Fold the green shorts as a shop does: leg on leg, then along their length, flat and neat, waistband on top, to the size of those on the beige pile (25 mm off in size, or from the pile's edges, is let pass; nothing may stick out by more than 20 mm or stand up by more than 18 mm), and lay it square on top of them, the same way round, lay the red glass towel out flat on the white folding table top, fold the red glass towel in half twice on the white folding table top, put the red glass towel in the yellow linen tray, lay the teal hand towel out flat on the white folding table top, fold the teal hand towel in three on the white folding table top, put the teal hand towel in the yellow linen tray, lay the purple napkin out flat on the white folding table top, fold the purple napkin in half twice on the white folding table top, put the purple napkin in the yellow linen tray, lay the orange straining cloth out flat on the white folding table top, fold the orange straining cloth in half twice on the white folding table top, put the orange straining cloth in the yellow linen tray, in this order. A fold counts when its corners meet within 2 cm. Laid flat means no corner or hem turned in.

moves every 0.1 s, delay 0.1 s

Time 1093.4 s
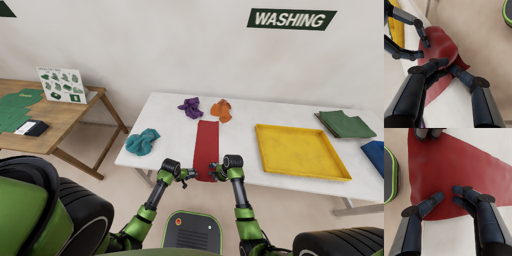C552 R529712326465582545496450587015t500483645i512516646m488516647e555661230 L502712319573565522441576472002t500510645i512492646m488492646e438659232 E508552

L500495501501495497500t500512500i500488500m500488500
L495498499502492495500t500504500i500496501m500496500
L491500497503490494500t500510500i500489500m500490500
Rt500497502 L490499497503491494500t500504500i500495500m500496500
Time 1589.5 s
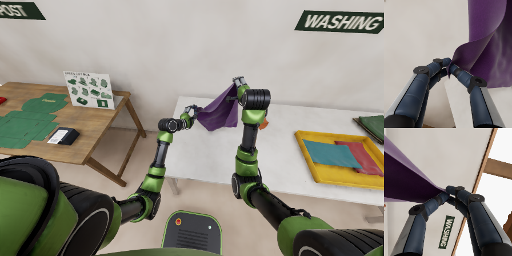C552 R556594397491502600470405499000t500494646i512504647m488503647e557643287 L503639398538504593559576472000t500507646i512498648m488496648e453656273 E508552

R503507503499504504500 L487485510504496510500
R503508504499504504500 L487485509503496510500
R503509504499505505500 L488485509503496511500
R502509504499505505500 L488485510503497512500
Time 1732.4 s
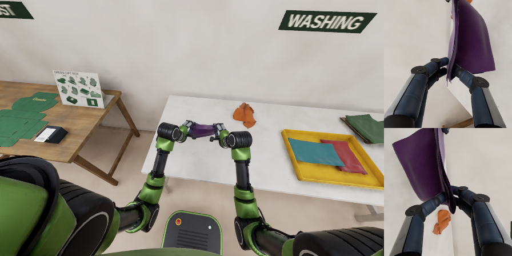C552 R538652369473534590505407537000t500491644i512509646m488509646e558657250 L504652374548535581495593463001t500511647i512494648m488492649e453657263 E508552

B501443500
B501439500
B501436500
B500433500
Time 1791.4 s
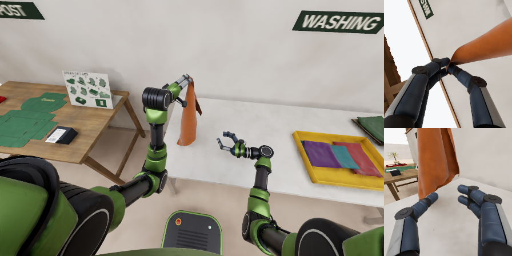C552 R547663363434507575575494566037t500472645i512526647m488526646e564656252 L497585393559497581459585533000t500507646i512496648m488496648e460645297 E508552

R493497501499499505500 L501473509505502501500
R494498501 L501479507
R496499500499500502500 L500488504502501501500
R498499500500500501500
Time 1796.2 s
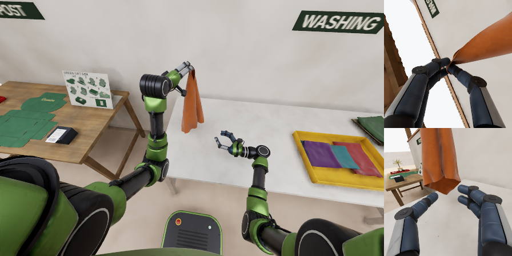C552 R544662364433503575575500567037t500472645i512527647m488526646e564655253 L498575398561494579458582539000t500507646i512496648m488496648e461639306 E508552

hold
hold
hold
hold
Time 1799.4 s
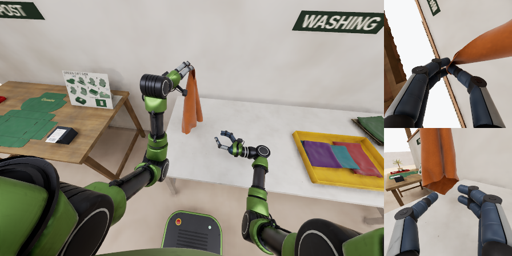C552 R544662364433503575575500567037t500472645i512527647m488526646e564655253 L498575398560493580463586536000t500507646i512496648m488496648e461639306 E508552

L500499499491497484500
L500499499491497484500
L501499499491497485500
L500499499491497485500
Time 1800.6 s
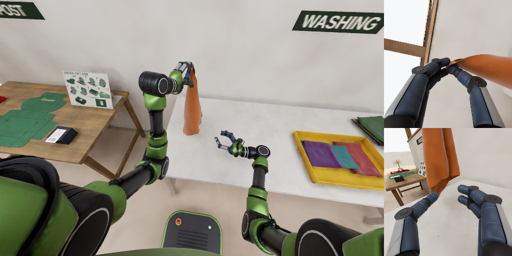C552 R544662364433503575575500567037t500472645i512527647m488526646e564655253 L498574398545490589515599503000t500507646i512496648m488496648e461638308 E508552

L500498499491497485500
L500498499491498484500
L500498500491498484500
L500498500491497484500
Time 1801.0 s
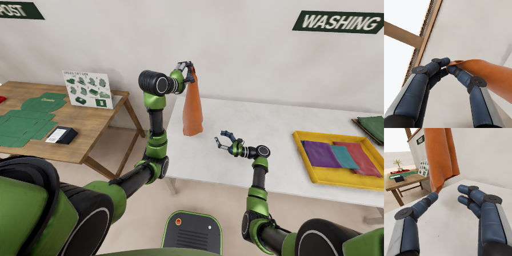C552 R544662364433503575575500567037t500472645i512527647m488526646e564655253 L498574399540493592533594493000t500507646i512496648m488496648e461638308 E508552

L500498499492497485500
L500499499493497487500
L500499499494498490500
hold
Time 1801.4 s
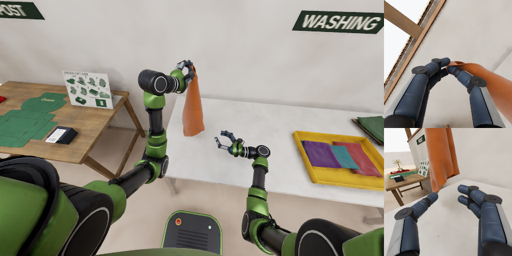C552 R544662364433503575575500567037t500472645i512527647m488526646e564655253 L498574399535495593550585485000t500507646i512496648m488496648e461637309 E508552

L500499499499500497500
hold
hold
L499499498500500500500
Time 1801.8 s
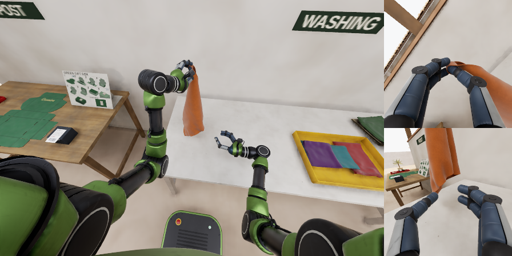C552 R544662364433503575575500567037t500472645i512527647m488526646e564655253 L498574399534497594555582483000t500506646i512496648m488496648e461637309 E508552

hold
hold
hold
hold
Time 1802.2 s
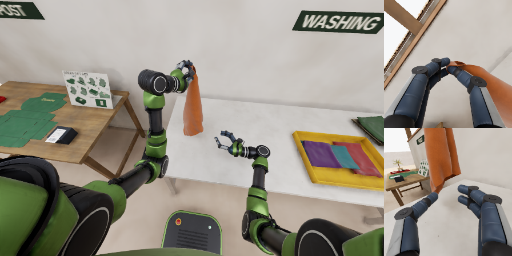C552 R544662364433503575575500567037t500472645i512527647m488526646e564655253 L498574399534497594555582483000t500506646i512496648m488496648e461637309 E508552

hold
L499498499
hold
hold
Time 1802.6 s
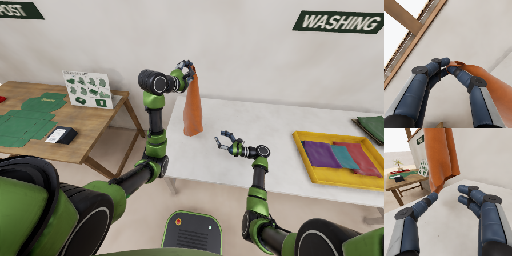C552 R544662364433503575575500567037t500472645i512527647m488526646e564655253 L498574399534497594555582483000t500506646i512496648m488496648e461637309 E508552

hold
hold
hold
hold
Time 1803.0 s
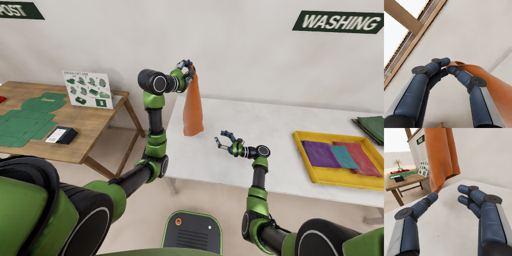C552 R544662364433503575575500567037t500472645i512527647m488526646e564655253 L498574399534497594555582483000t500506646i512496648m488496648e461637309 E508552

hold
hold
hold
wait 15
L500499498502500503500
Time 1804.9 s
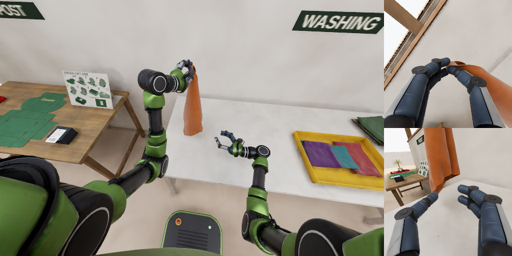C552 R544662364433503575575500567037t500472645i512527647m488526646e564655253 L498574399534497594555582483000t500506646i512496648m488496648e461637309 E508552

L500499499504501507500
L500499499507502512500
L500499499510502516500
L501499499511502518500
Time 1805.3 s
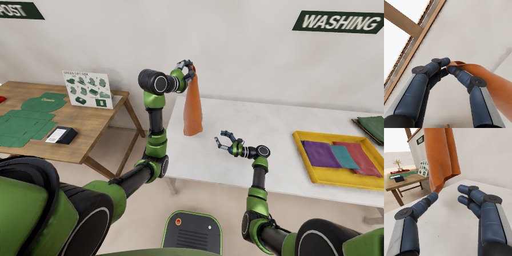C552 R544662364433503575575500567037t500472645i512527647m488526646e564655253 L498574399536495593547588487000t500506646i512496648m488496648e461637309 E508552

L501498499512502519500
L501498499511503520500
L500498499511503520500
L500498499511502519500
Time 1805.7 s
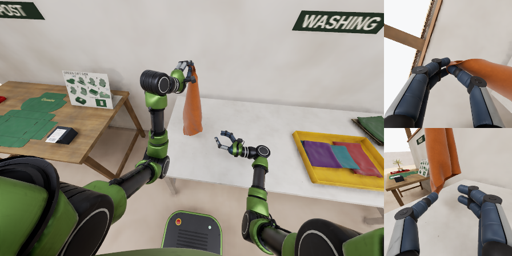C552 R544662364433503575575500567037t500472645i512527647m488526646e564655253 L499573399541491591524597499000t500507646i512496648m488496648e462637308 E508552

L500498499512502519500
L500498499512502519500
L500498499512503519500
L500499499511503519500
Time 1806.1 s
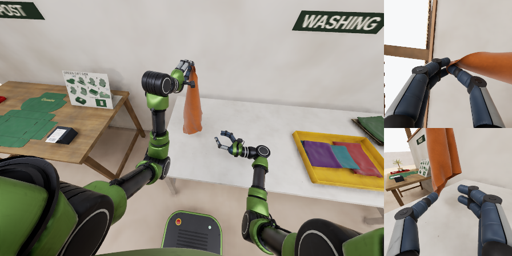C552 R544662364433503575575500567037t500472645i512527647m488526646e564655253 L499573399546488588502599513000t500507646i512496648m488496648e463638308 E508552

L500499499511502520500
L501498499512502520500
L501498499512502519500
L500498499512503519500
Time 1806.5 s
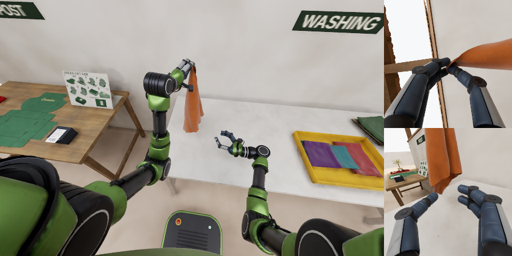C552 R544662364433503575575500567037t500472645i512527647m488526646e564655253 L500572399552488585479594527000t500507646i512496648m488496648e463638307 E508552

L500499499511503519500
L500498499511502519500
L500498499512502519500
L500498499512502519500
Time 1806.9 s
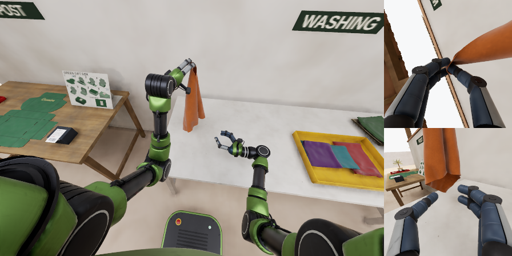C552 R544662364433503575575500567037t500472645i512527647m488526646e564655253 L500572399557489581459582540000t500507646i512496648m488496648e463639306 E508552

L500498499512503519500
L500498499512503519500
L500498500512502519500
L500498500512502519500
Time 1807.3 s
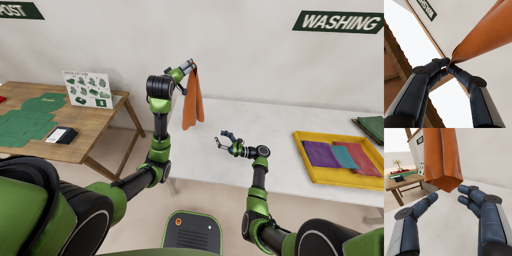C552 R544662364433503575575500567037t500472645i512527647m488526646e564655253 L501572399563492578444564552000t500507646i512496648m488496648e463640305 E508552

L501497499511502519500
L501497499511503520500
L501498499511503519500
L500498499510502516500
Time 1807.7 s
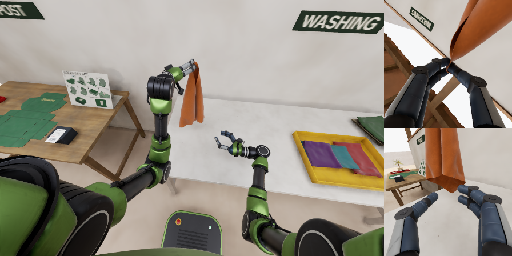C552 R544662364433503575575500567037t500472645i512527647m488526646e564655253 L501571399566497575433541561000t500507646i512496648m488496648e463640304 E508552

L499499499508501512500
L499498499505501507500
hold
hold
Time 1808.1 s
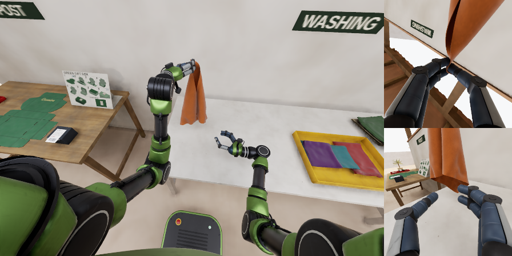C552 R544662364433503575575500567037t500472645i512527647m488526646e564655253 L501571400568500573429526566000t500507646i512496648m488496648e463640304 E508552

hold
hold
hold
hold
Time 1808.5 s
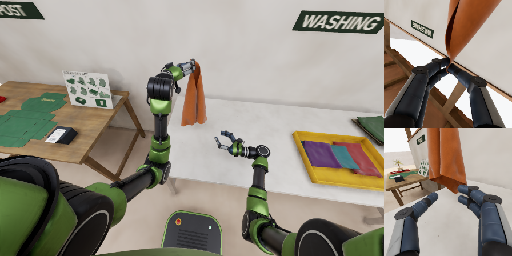C552 R544662364433503575575500567037t500472645i512527647m488526646e564655253 L501571400568500573429526566000t500507646i512496648m488496648e463640304 E508552

hold
hold
hold
hold
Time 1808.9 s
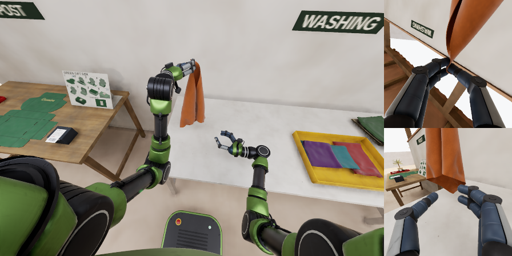C552 R544662364433503575575500567037t500472645i512527647m488526646e564655253 L501571400568500573429526566000t500507646i512496648m488496648e463640304 E508552

hold
hold
hold
hold
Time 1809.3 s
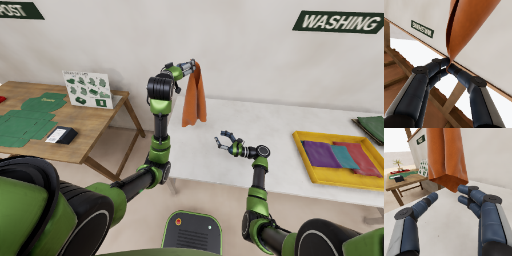C552 R544662364433503575575500567037t500472645i512527647m488526646e564655253 L501571400568500573429526566000t500507646i512496648m488496648e463640304 E508552

hold
hold
hold
hold
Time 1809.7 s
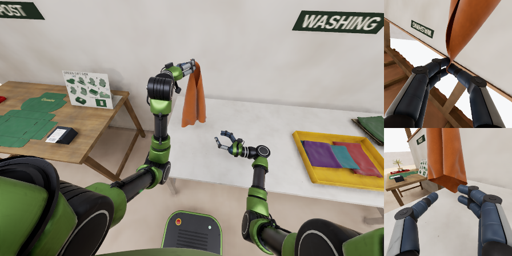C552 R544662364433503575575500567037t500472645i512527647m488526646e564655253 L501571400568500573429526566000t500507646i512496648m488496648e463640304 E508552

hold
hold
hold
hold
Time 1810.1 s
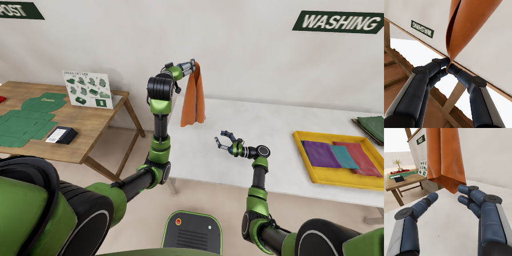C552 R544662364433503575575500567037t500472645i512527647m488526646e564655253 L501571400568500573429526566000t500507646i512496648m488496648e463640304 E508552

hold
hold
hold
hold
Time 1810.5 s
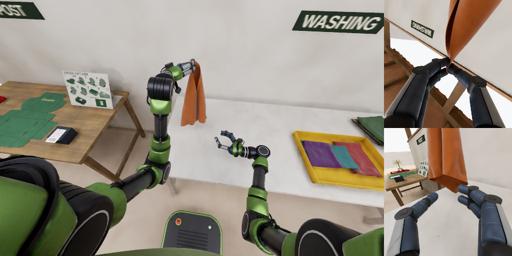C552 R544662364433503575575500567037t500472645i512527647m488526646e564655253 L501571400568500573429526566000t500507646i512496648m488496648e463640304 E508552

hold
hold
hold
hold
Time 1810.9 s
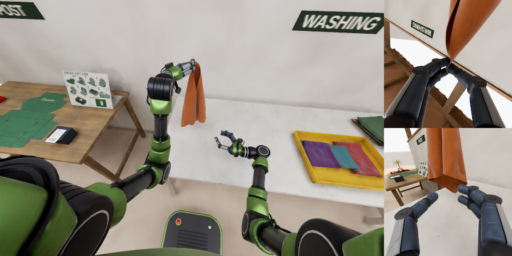C552 R544662364433503575575500567037t500472645i512527647m488526646e564655253 L501571400568500573429526566000t500507646i512496648m488496648e463640304 E508552

hold
hold
hold
hold
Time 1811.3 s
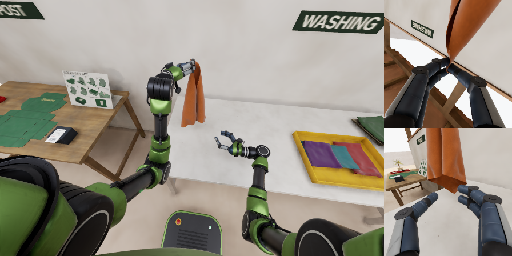C552 R544662364433503575575500567037t500472645i512527647m488526646e564655253 L501571400568500573429526566000t500507646i512496648m488496648e463640304 E508552

hold
hold
hold
hold
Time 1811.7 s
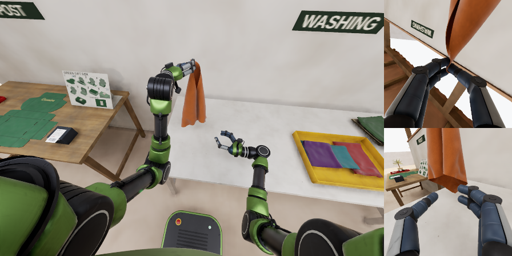C552 R544662364433503575575500567037t500472645i512527647m488526646e564655253 L501571400568500573429526566000t500507646i512496648m488496648e463640304 E508552

hold
hold
hold
hold
hold
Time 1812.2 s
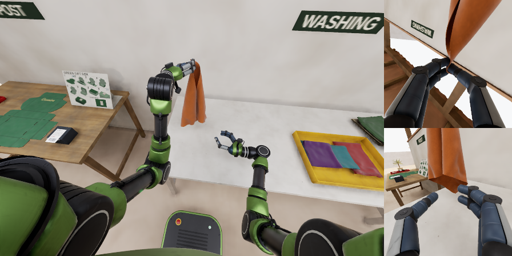C552 R544662364433503575575500567037t500472645i512527647m488526646e564655253 L501571400568500573429526566000t500507646i512496648m488496648e463640304 E508552

R499493500
R499485501500499500500
R497475502500498501500
R496468503501498501500
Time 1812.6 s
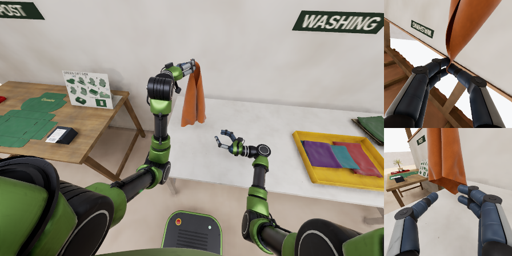C552 R544659364433503574574500567037t500472645i512527647m488526646e564655253 L501571400568499573429526566000t500507646i512496648m488496648e463640304 E508552

R495464504501498501500
R495463505501497501500t500501500i500499500
R494463506i500499500
R493463506501497501500i500499500
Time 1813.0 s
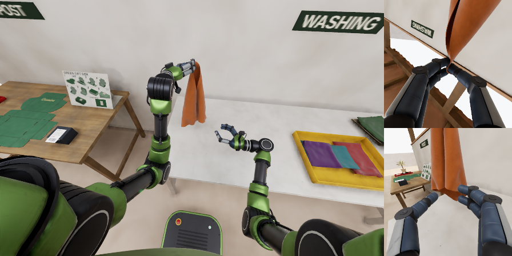C552 R542647366431502572572500569037t500472645i512526647m488526646e564655256 L501571400568499573429526566000t500507646i512496648m488496648e463640304 E508552

R491463507501497501500i500501500
R491464507501497501500i500501500
R491464508
R491464508501498501500i500499500
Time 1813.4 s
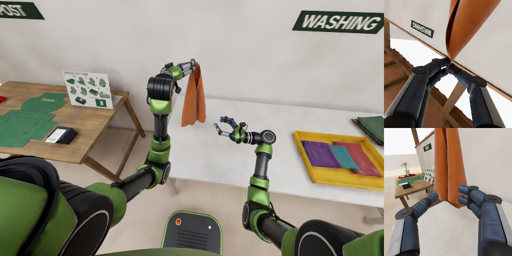C552 R539635369428501570570500572036t500473645i512527647m488526646e565653261 L501571400568500573429526566000t500507646i512496648m488496648e463640304 E508552

R490464509501497501500i500499500
R489465509
R488465510500497500500
R487465510
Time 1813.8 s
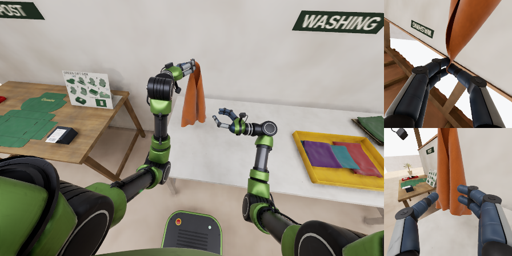C552 R536622372427500568568500573036t500473645i512526647m488526646e566651268 L501571400568500573429526566000t500507646i512496648m488496648e463640304 E508552

R486466511500498500500
R485467511501498500500
R484467512501498500500
R483468512500497500500
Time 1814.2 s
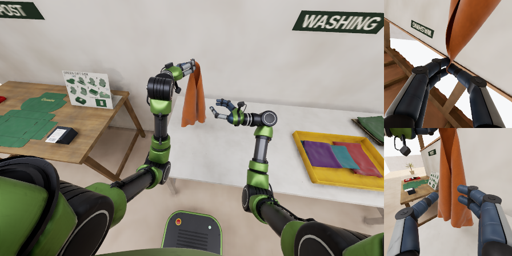C552 R531611376425500566566500575036t500473645i512526647m488526646e567648275 L501571399568499573429526566000t500507646i512496648m488496648e463640304 E508552

R482469513m500499500
R481469513500498500500
R481470514501498500500
R481471514501498500500
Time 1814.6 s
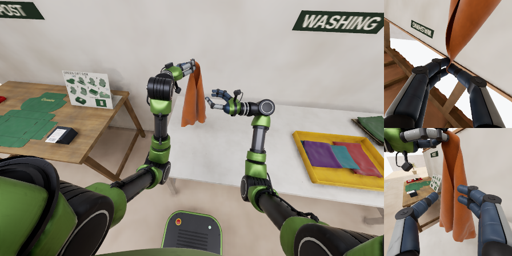C552 R525600381423500564564500577036t500473645i512526647m488526646e566644284 L501571399568500573429526566000t500507646i512496648m488496648e463640304 E508552

R484476512500498500500
R488481509
R493489505
L500499498
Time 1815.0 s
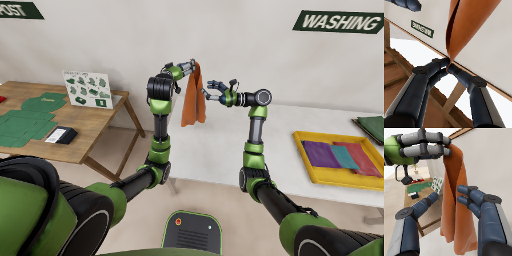C552 R519592386421500562562500579036t500473645i512526647m488525646e565639292 L501571399568499573429526566000t500507646i512496648m488496648e463640303 E508552

R499498499
hold
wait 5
R498498499t500502500i500498500m500499500
R497497499t500506498i500495499m500496499
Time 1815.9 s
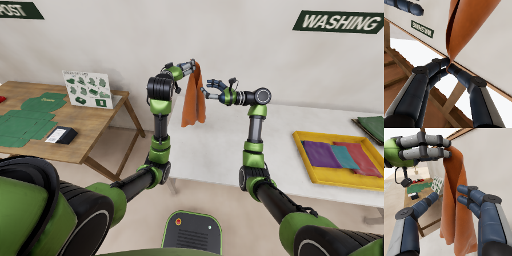C552 R519591386422500562562500578036t500473645i512526647m488525646e565638293 L501571399568500573429526566000t500507646i512496648m488496648e463640303 E508552

R494495499t500503500i500498500m500499500
R492494500501501500500t500499500i500501500m500501500
R490493500t500498501i500501501m500501501
R490493500500501501500
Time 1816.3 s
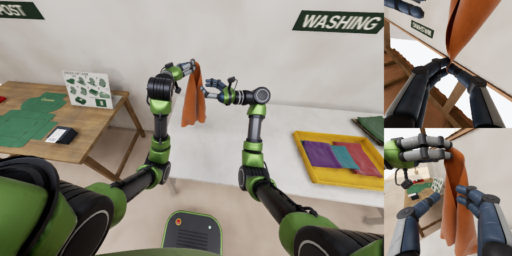C552 R517590386422500562562500578030t500476645i512523646m488524646e564638293 L501571399568500573429526566000t500507646i512496648m488496648e463640303 E508552

R490494501500501501500
R490494501i500499500
R490495502500501500500t500501500m500499500
R490495502500502500500t500500501
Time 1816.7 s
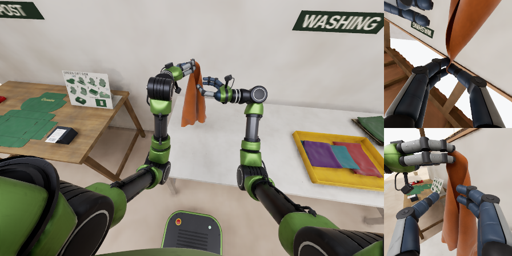C552 R514588387422499563563500578032t500475645i512524647m488525647e562637294 L501571399568499573429526566000t500507646i512496648m488496648e463640303 E508552

R490496503t500504499i500496499m500497499
R490497503t500502500i500498500m500498500
R491498505t500504499i500496499m500497499
R491498506t500499500i500499500m500501500
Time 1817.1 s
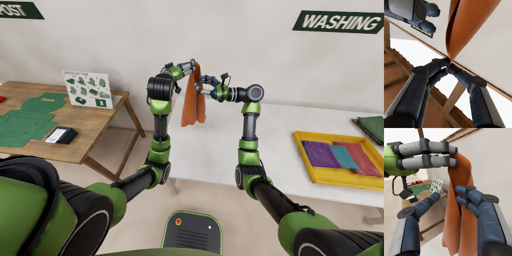C552 R510587389424500564564500576028t500477645i512522647m488523646e561637295 L501571399568499573429526566000t500507646i512496648m488496648e463640303 E508552

R492498507t500500501i500501500m500499500
R493498507t500499500i500501500m500501500
R493498507t500504499i500498499m500498499
R493499507t500501500i500499500m500498500
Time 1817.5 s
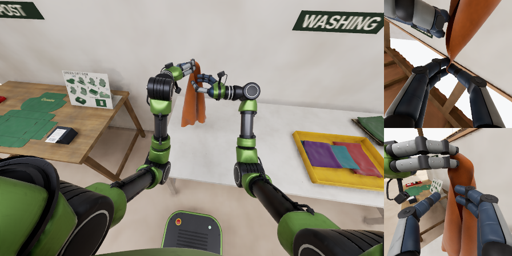C552 R508587391424499564564500576027t500477646i512521646m488522646e559635297 L501571399568499573429526566000t500507646i512496648m488496648e463640303 E508552

R492499506t500504499i500497500m500498500
R491499505t500500501i500500501m500499501
R490499505t500502500i500499500
R491499504t500506498i500496499m500496499
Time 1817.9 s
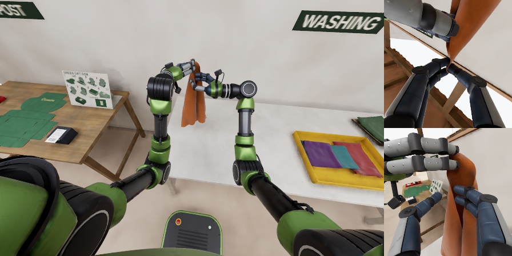C552 R505587394423499564564500577023t500480645i512519646m488520646e558634299 L501571399568499573429526566000t500507646i512496648m488496648e463640303 E508552

R492499503t500499500i500499500m500499500
R493500501t500498500
Ri500502501
R498500499
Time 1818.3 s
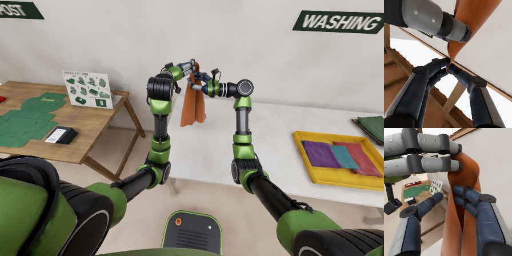C552 R502587396424499564564500576020t500481645i512518646m488519646e557633300 L501571399568499573429526566000t500507646i512496648m488496648e463640303 E508552

Ri500501500
R500499499t500500501
hold
hold
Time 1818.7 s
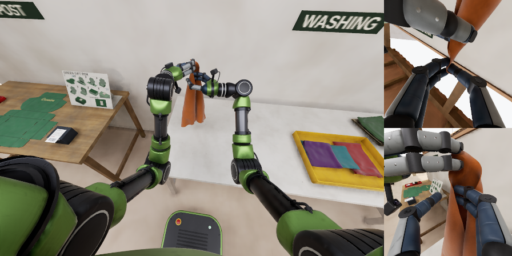C552 R501587396424499564564500576023t500479645i512519647m488519646e557633300 L501571399568499573429526566000t500507646i512496648m488496648e463640303 E508552

hold
hold
hold
R500499498
